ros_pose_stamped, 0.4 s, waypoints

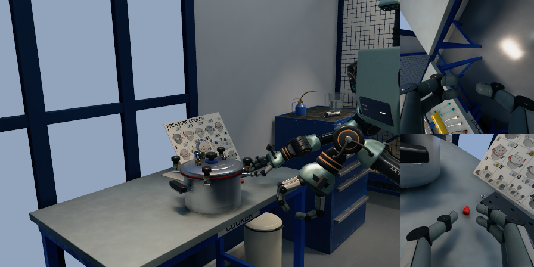R 476 -394 61, 88 -7 -47, 10 -94 32, 30, tips 0 -24 146, 12 23 147, -12 23 147. L 438 281 163, 58 0 -81, -81 0 -58, 25, tips 0 22 130, 12 -20 131, -12 -20 130. Base. Camera 598 1138 556, 7 -98 -20, -100 -6 -4
right_pose: {position: {x: 0.4761, y: -0.3936, z: 0.0612}, orientation: {x: 0.849, y: 0.124, z: 0.502, w: 0.113}}
right_gripper: {position: 0.0301}
right_thumb: {thumb_x: 0.0000, thumb_y: -0.0244, thumb_z: 0.1458}
right_index: {index_x: 0.0115, index_y: 0.0230, index_z: 0.1468}
right_middle: {middle_x: -0.0115, middle_y: 0.0227, middle_z: 0.1471}
left_pose: {position: {x: 0.4375, y: 0.2814, z: 0.1632}, orientation: {x: -0.673, y: 0.674, z: -0.216, w: 0.215}}
left_gripper: {position: 0.0248}
left_thumb: {thumb_x: 0.0000, thumb_y: 0.0217, thumb_z: 0.1299}
left_index: {index_x: 0.0115, index_y: -0.0204, index_z: 0.1305}
left_middle: {middle_x: -0.0115, middle_y: -0.0200, middle_z: 0.1301}
base: {forward: 0.0000, left: 0.0000, turn_left: 0.000}

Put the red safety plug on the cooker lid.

right_pose: {position: {x: 0.5211, y: -0.4003, z: 0.0187}, orientation: {x: 0.851, y: 0.109, z: 0.500, w: 0.122}}
right_gripper: {position: 0.0300}
right_thumb: {thumb_x: 0.0000, thumb_y: -0.0245, thumb_z: 0.1457}
right_index: {index_x: 0.0115, index_y: 0.0226, index_z: 0.1467}
right_middle: {middle_x: -0.0115, middle_y: 0.0228, middle_z: 0.1470}
left_pose: {position: {x: 0.4377, y: 0.2814, z: 0.1590}, orientation: {x: -0.673, y: 0.674, z: -0.216, w: 0.215}}
left_thumb: {thumb_x: 0.0000, thumb_y: 0.0224, thumb_z: 0.1299}
left_index: {index_x: 0.0115, index_y: -0.0205, index_z: 0.1304}
left_middle: {middle_x: -0.0115, middle_y: -0.0201, middle_z: 0.1300}
base: {forward: 0.0001, left: -0.0001, turn_left: 0.000}
